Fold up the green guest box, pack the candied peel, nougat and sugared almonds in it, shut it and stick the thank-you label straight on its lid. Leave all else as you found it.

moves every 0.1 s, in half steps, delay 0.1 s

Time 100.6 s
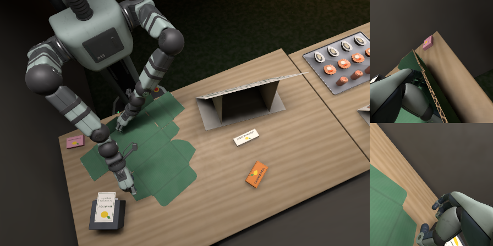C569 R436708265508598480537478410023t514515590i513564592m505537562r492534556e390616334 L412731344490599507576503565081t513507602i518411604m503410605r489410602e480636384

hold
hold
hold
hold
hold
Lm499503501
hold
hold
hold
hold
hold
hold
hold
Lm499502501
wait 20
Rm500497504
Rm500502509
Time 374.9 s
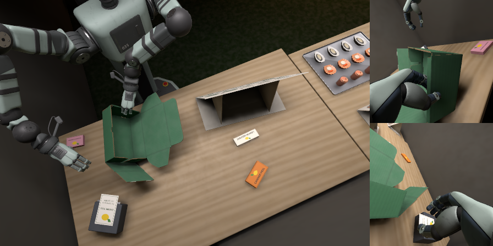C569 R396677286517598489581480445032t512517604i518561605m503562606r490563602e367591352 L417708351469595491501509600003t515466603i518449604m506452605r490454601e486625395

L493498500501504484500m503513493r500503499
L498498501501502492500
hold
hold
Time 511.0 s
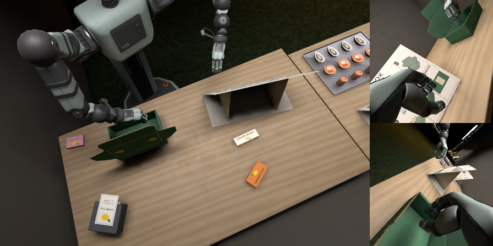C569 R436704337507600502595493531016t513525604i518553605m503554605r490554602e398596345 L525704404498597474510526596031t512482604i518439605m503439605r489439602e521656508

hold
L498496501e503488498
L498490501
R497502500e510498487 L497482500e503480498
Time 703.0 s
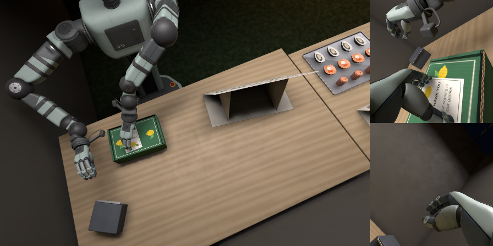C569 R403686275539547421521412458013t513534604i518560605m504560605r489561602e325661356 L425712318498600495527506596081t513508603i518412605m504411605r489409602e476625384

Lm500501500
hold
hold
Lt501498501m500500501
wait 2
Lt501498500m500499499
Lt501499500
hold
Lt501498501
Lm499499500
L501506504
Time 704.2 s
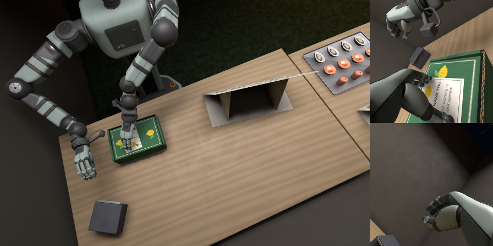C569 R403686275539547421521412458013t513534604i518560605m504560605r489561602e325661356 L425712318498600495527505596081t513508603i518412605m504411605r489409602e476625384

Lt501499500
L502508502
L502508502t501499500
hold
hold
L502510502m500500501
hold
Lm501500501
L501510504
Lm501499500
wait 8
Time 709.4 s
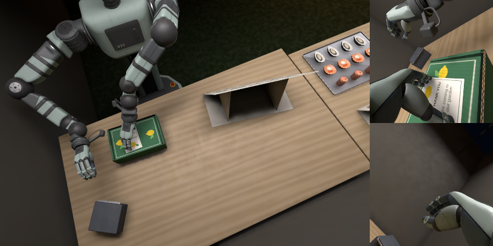C569 R403686275539547421521412458013t513534604i518560605m504560605r489561602e325661356 L425712318498600494527506596081t513508603i518412605m503410605r489409602e476625384

L509488504504502499500
L529480509511502496500t500500501m500501500
L546480515515502495500t499502501
L553488520517502496500t499503500
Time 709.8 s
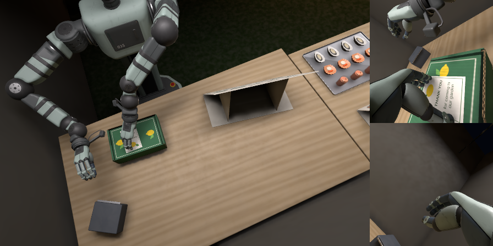C569 R403686275539547421521412458013t513534604i518560605m504560605r489561602e325661356 L427710319499600499528501596081t514507603i518412605m504411606r489409602e477623385

L544498516515502495500t499503500
L523508507
L507512504
L502512502
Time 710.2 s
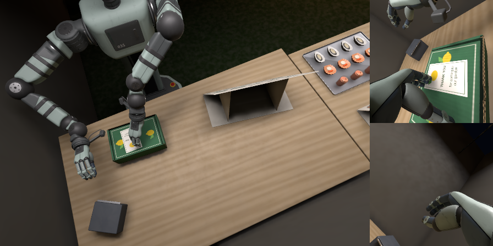C569 R403686275539547421521412458013t513534604i518560605m504560605r489561602e325661356 L436710322502600509529491595081t513510603i518412605m504411606r489409602e481621386

L502510502
Lm500499500
Lm499498500
hold
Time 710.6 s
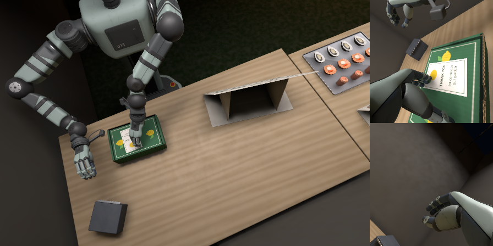C569 R403686275539547421521412458013t513534604i518560605m504560605r489561602e325661356 L436710322502600507529492595081t512511603i518412605m504411605r489409602e481622386

hold
Lm499497500
hold
L503506505
L503498503m499497500
L501490504m499497500
L484486515
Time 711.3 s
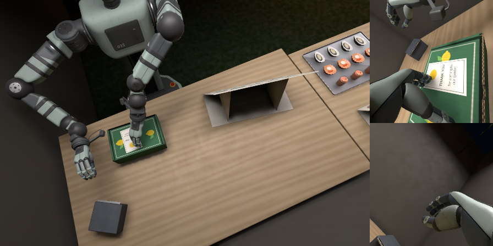C569 R403686275539547421521412458013t513534604i518560605m504560605r489561602e325661356 L436710322502600508529492595081t512511603i518412605m503409605r489409602e482622386

L466486533m500501500
L457494544m501502500
L457500544
L473508529
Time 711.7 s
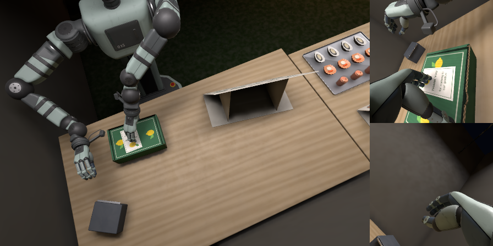C569 R403686275539547421521412458013t513534604i518560605m504560605r489561602e325661356 L429709328502600508529491595081t512511603i518412605m503410605r489409602e479619387

L491512510
L502514502
L502512502
hold
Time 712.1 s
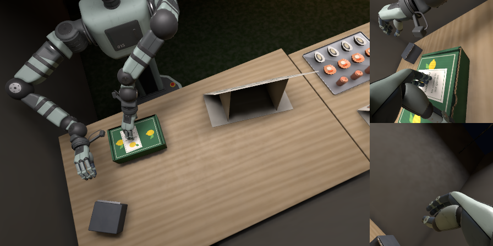C569 R403686275539547421521412458013t513534604i518560605m504560605r489561602e325661356 L427711330502600508529492595081t512511603i518412605m504411605r489409602e477619387

hold
Lm500500501
hold
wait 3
L502496502m501499501
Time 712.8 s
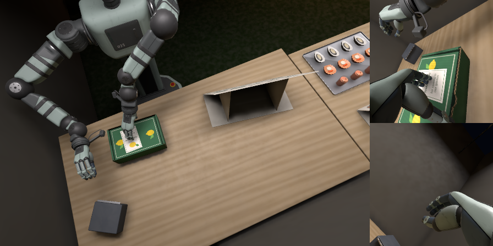C569 R403686275539547421521412458013t513534604i518560605m504560605r489561602e325661356 L426711330502600507529493596081t512511603i518412605m503411605r489409602e476619387

L499488506
L484486517
L468490532
L458496540e478498499
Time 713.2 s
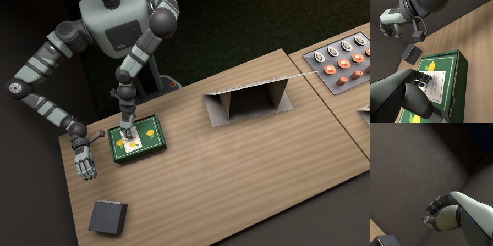C569 R403686275539547421521412458013t513534604i518560605m504560605r489561602e325661356 L424709332502600508529491595081t512511603i518412605m504410606r489409602e476618387

L461502538m499501499
L476510525
L492514508
L499514504
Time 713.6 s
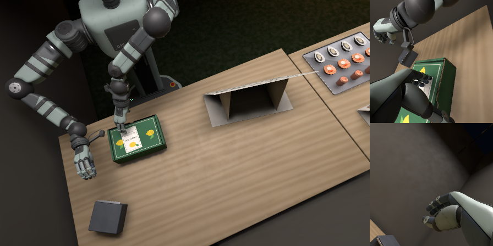C569 R403686275539547421521412458013t513534604i518560605m504560605r489561602e325661356 L417710338502600508529491595081t512511603i518412605m503411605r489409602e471618387

L502510502
hold
Lm501499501
hold
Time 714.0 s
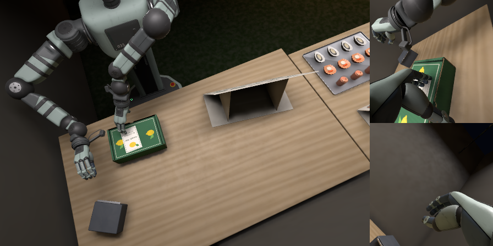C569 R403686275539547421521412458013t513534604i518560605m504560605r489561602e325661356 L417711338502600507529493595081t512511603i518412605m503411604r489409602e471619387

hold
Lm501498501
hold
Lm501497501
hold
L501508504504502499500
hold
Lm501496500
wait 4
Lm501495500
hold
hold
hold
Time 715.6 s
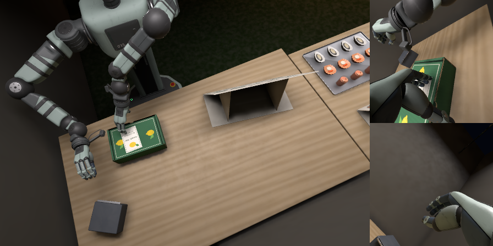C569 R403686275539547421521412458013t513534604i518560605m504560605r489561602e325661356 L417711338502600507529493595081t512511603i518412605m503411605r489409602e470619387

Rt500488501i500496500m500496500r500496500 L502496502t500493502i500503501m501500500r500503500
Rt500485501i500500499m500499500r500499500 L503484503t500490502i500506501m500505500r500506500
Rt500483500i500504500m500503500r500504500 L504468499t500487501i500509501m500510500r500509500
Rt500485500i500509500m500509500r500509500 L510454500t500488500i500509500m500511500r500510500
Rt500487500i500511500m500511500r500511500 L530442503504496499500m500511500r500511500
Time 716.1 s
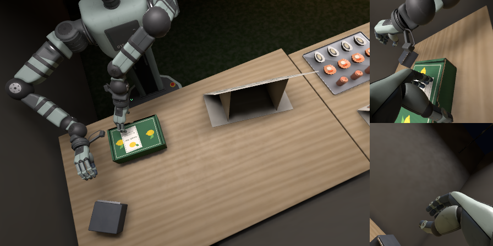C569 R403686275539547421521412458025t513522605i518559605m504559605r489560602e325661356 L417708338503600508529491595072t513502605i518420607m503415606r489415603e471616388

Rt500487500i500511500m500512500r500511500 L552436504507492497500t500498500m500506500r500509500
Rt500488500i500511500m500511500r500511500 L567434503509488498500t500498500i500503499m500505500r500504500
Rt500488500i500511500m500511500r500511500 L575438503511488498500i500502499m500504500r500502500
Rt500488500i500512500m500511500r500511500 L580438502511488498500i500503500
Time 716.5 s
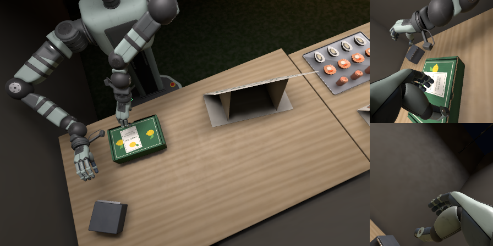C569 R403686275539547421521412458054t513506605i518572605m504573605r489573602e325661356 L427695338503599513524487596057t513495605i518425606m504425606r489426603e478609394

Rt500488499m500512500r500512500 L577440503511488498500t500490500i500503500m500503500
Rt500489498i500511498m500512499r500512499 L577442503511488498500t500500499i500501500m500501500
L579444504511488496500t500501500e535484526
L579446504511488496500
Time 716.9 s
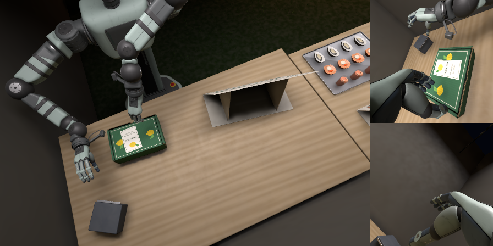C569 R403686275539547421521412458081t513492604i518585605m504587605r489588602e325661356 L443683338503598521515479597048t513489605i518429606m504429606r489427603e488602401

L579450504511488498500
L585458503510488500500
L593464505510490500500
L596466503510490500500
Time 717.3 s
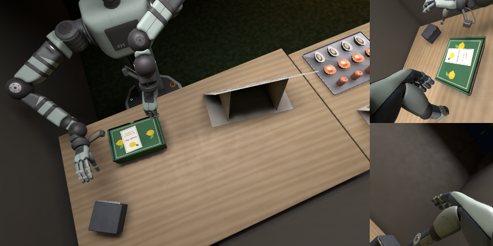C569 R403686275539547421521412458081t513488603i518591604m504591604r489592602e325661356 L460672339501596529507471596052t512493605i518428605m504429606r489427603e494599407

L594466503510488500500
L592466502509488498500
L590468502509490498500
L588468502510490500500
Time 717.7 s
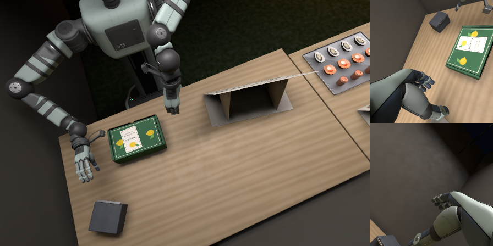C569 R403686275539547421521412458081t513488603i518591604m504591604r489592602e325661356 L478666339499594535500465594052t512493605i518428605m504429606r489427603e498598412

L588470502510488500500
L588470500508488500500
L590472502508490500500
L589482506508490500500
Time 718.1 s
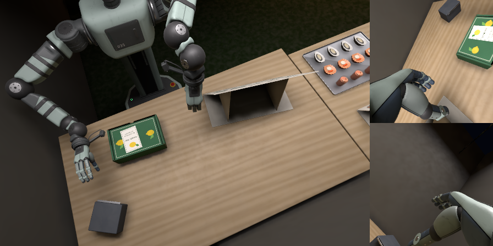C569 R403686275539547421521412458081t513488603i518591604m504591604r489592602e325661356 L497660339496591541492459591052t512493605i518428605m504429606r489427603e497598411

L588494512506490499500
L590512520504490499500
L588522526502490498500
L572524525500492500500
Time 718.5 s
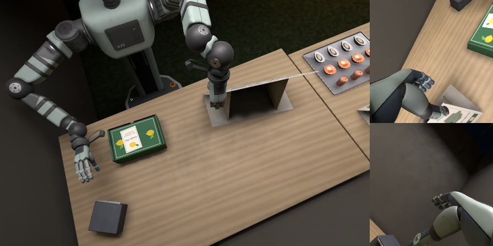C569 R403686275539547421521412458081t513488603i518591604m504591604r489592602e325661356 L518657341492589546485454587052t512493605i518428605m504429606r489427603e498601408

L551520518498494500500
L526512510
hold
hold
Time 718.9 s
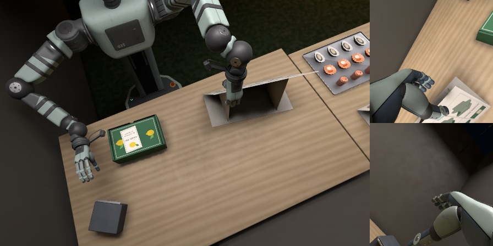C569 R403686275539547421521412458081t513488603i518591604m504591604r489592602e325661356 L529661344490589545481454587052t512493605i518428605m504429606r489427603e504603409

hold
L497512512t500499500i500501500m500502500r500501500
L498526520t500496500i500505500m500506500r500505500
L499530522t500492500i500508500m500509500r500508500e526508514
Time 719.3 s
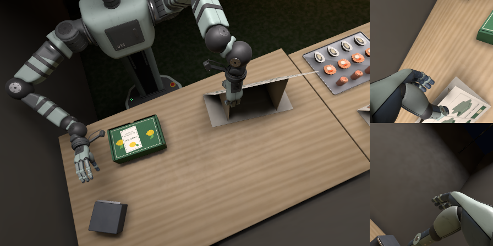C569 R403686275539547421521412458081t513488603i518591604m504591604r489592602e325661356 L529663344490589545481454587052t512493605i518428605m504429606r489427603e504603410

L499530520t500490500i500511500m500511500r500511500
L498532520t500490500i500505500m500506500r500505500
L496528519t500496500i500505500m500504500r500505500
L497518514t500496500i500503500r500504500
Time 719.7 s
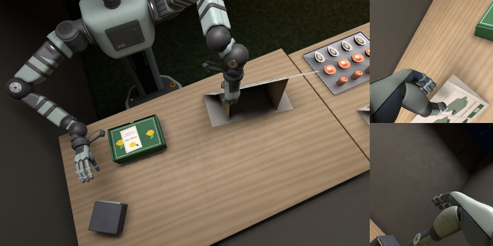C569 R403686275539547421521412458081t513488603i518591604m504591604r489592602e325661356 L529669348490589545481454587032t512484605i518438605m504439606r489437603e510604414

L498506508t501491498i500507499m500504499
Lt500499500i500501500m500501500
Lt500501500
Lt500501500i500501500m500501500r500503500
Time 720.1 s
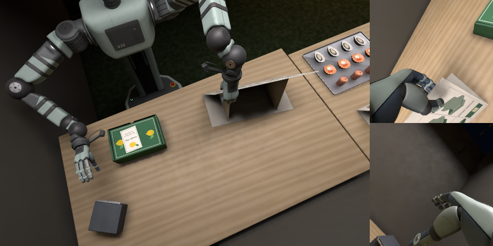C569 R403686275539547421521412458081t513488603i518591604m504591604r489592602e325661356 L528672350490589545481454587023t513478604i518443605m504442605r489441603e512604416

Lt500496500i500505500m500505500r500506500
Lr500506500
Lt500496500i500505500m500505500r500506499
Lt500496500i500505500m500505500r500506499
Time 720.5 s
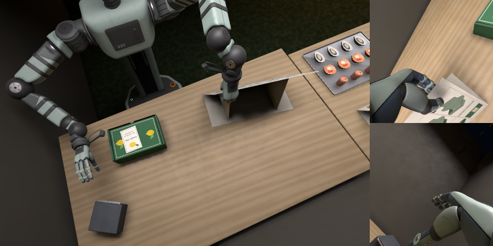C569 R403686275539547421521412458081t513488603i518591604m504591604r489592602e325661356 L528672350490589545481454587018t513476604i518446605m504445605r489445603e512604416

Lt500496500i500505500m500505500r500506500
Li500505500m500505500r500505500
Lt500496500i500505500m500506500r500505500
Lt500496500i500505500m500505500r500506500
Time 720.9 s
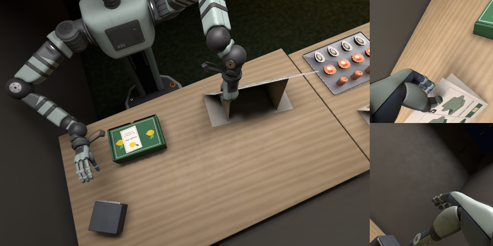C569 R403686275539547421521412458081t513488603i518591604m504591604r489592602e325661356 L528672350490589545481454587009t513472604i518451605m504451606r489452602e512604416

Lt500496500i500506500m500506500
Lt500496500
Lt500498499i500502499m500501499
Lt500493497i500503498m500501498r501503499
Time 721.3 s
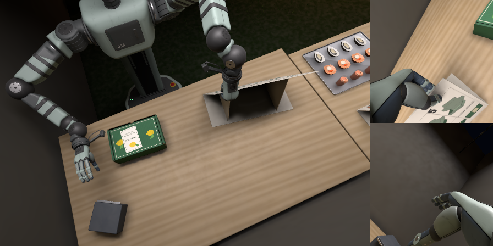C569 R403686275539547421521412458081t513488603i518591604m504591604r489592602e325661356 L528672350490589545481454587001t513470605i518457606m504457606r489457603e512604416

Lt501489496i500504498m500502498
L501498504t501488496i500503498
Lt501487496i499504498m500503499
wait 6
L498498502
L492500500
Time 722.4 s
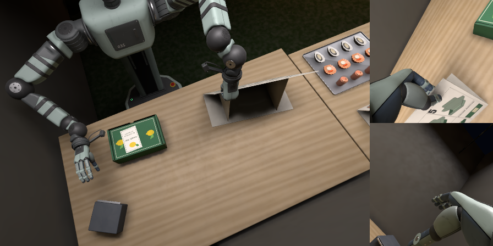C569 R403686275539547421521412458081t513488603i518591604m504591604r489592602e325661356 L528672350490589545481454587000t513469604i517458605m503457605r490457603e512604416

L484500496
L477498493
L471498491
L471498491
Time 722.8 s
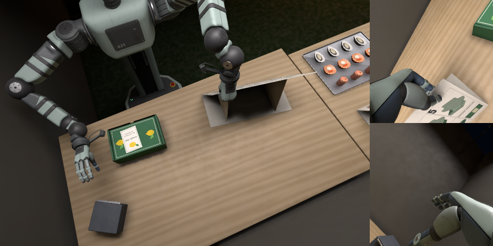C569 R403686275539547421521412458081t513488603i518591604m504591604r489592602e325661356 L526672349490589545481454587000t513469604i517458605m503457605r490457603e511604415

L475498494
L477498495500500500500
L482498496
L488498497
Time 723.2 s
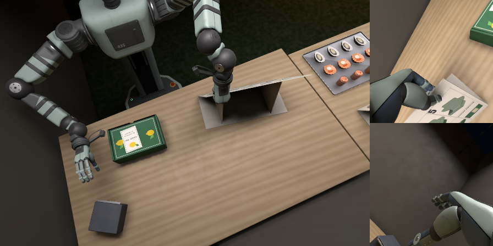C569 R403686275539547421521412458081t513488603i518591604m504591604r489592602e325661356 L520672347490589545481454587000t513469604i517458605m503457605r490457603e509603414

L494498499
hold
hold
hold
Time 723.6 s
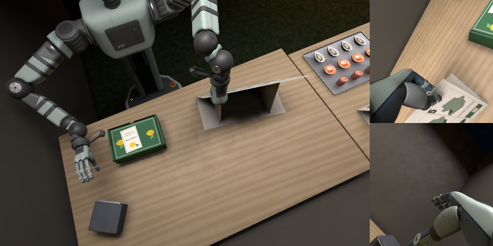C569 R403686275539547421521412458081t513488603i518591604m504591604r489592602e325661356 L518672346490589545481454587000t513469604i517458605m503457605r490457603e508603413

Lt501493498i500502499m500501500r500501499
Lt499500500i500499500m500501500r500501500
Lt500501500m500499500r500499500
L499498504
Lt500500499i500498501m500498500r500498500
Lt500500499i500497501m500498500r500498500
Lt500504500i499492501m500494500r500494500
Lt500508500i500486500m500490500r500490500
Lt500510500i500489499m500488500r501492499
Lt500511500i501486499m500488500r500490499
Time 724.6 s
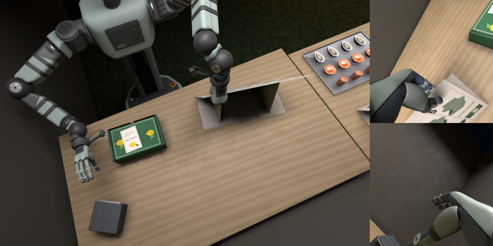C569 R403686275539547421521412458081t513488603i518591604m504591604r489592602e325661356 L518671346490589545481454587007t512473604i516455606m503453605r489453603e508603413

Lt500511500i501487499m500488500r500490500
Lt500511500i501486500m500488500r500489500
Lt500512500i501488500m500488500r500487500
Lt500512500i500488500m500488500r500486500
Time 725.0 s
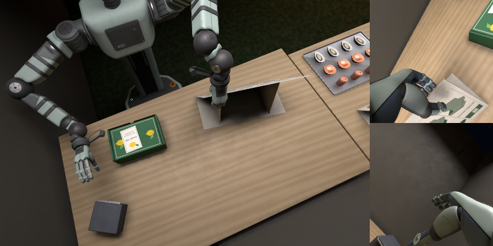C569 R403686275539547421521412458081t513488603i518591604m504591604r489592602e325661356 L518671346490589545481454587038t512487605i517437605m503436605r490439602e508603413

Lt500509500i500491500m500491500r500487500
Lr500492500
Lt500501500
Lt500499500
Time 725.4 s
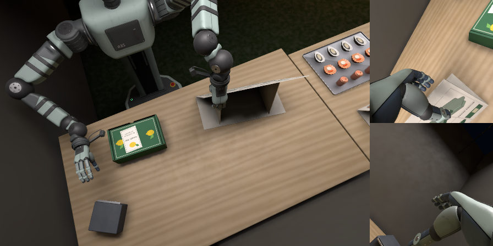C569 R403686275539547421521412458081t513488603i518591604m504591604r489592602e325661356 L518672346490589545481454587062t512499605i518424606m503425605r490424602e508603413

L502494498
L504484493
L503476488
L501468486
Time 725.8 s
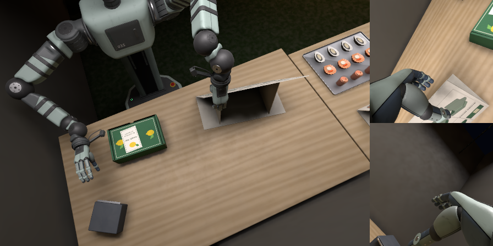C569 R403686275539547421521412458081t513488603i518591604m504591604r489592602e325661356 L518669345490589545481454587062t512498605i518424605m503424605r490423602e507603412

L500462484
L496456481498502500500
L485462484492504498500
L468474495484510498500
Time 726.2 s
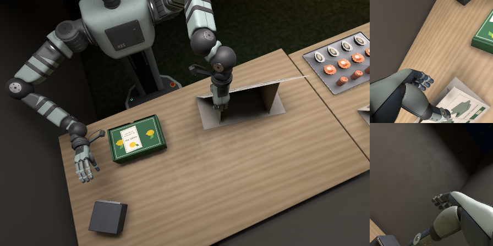C569 R403686275539547421521412458081t513488603i518591604m504591604r489592602e325661356 L518661340491589544482455587062t512498605i518424605m503424605r490423602e501603408

L456482504480514499500
R501496504500500500500 L449486509478514499500
L447488508478514499500
L445488508478514499500e534496541
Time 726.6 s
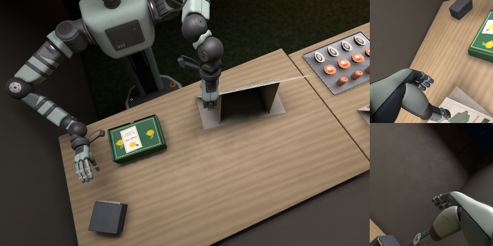C569 R403686275539547421521412458081t513488603i518591604m504591604r489592602e325661356 L508658340496595532490468594062t512498605i518424605m503424605r490423602e504599416

L445490508478514499500
L447490508477514501500
L447490508477516501500
L447490508478516499500
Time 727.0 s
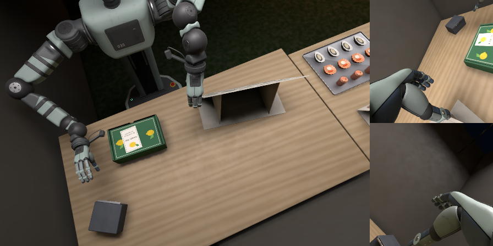C569 R403686275539547421521412458081t513488603i518591604m504591604r489592602e325661356 L496656340499599516500484599062t512498605i518424605m503424605r490423602e511598424

L451490509480512499500
L461492508484510500500
L476492505490508500500
L491496504
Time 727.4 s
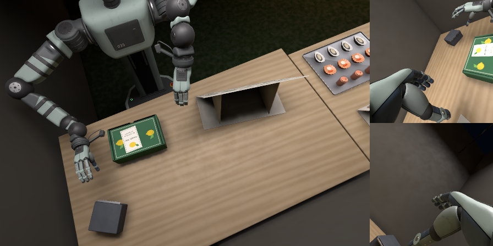C569 R403686275539547421521412458081t513488603i518591604m504591604r489592602e325661356 L487654341500600502509498600062t512498605i518424605m503424605r490423602e513597430

hold
hold
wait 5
L500500502498500500500
hold
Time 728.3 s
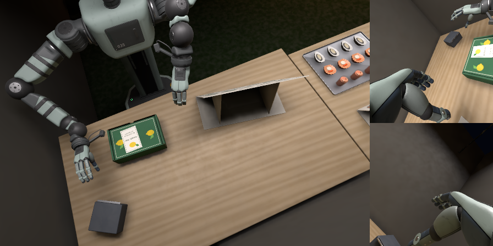C569 R403686275539547421521412458081t513488603i518591604m504591604r489592602e325661356 L486654341500600502510498600062t512498605i518424605m503424605r490423602e513597430

hold
hold
hold
hold
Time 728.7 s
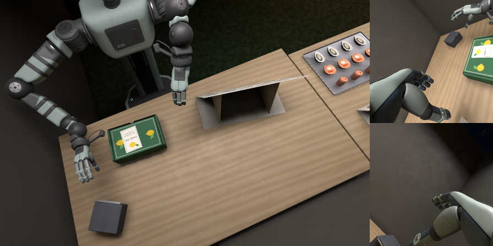C569 R403686275539547421521412458081t513488603i518591604m504591604r489592602e325661356 L486654341500600501510499600062t512498605i518424605m503424605r490423602e513597430

hold
hold
hold
hold
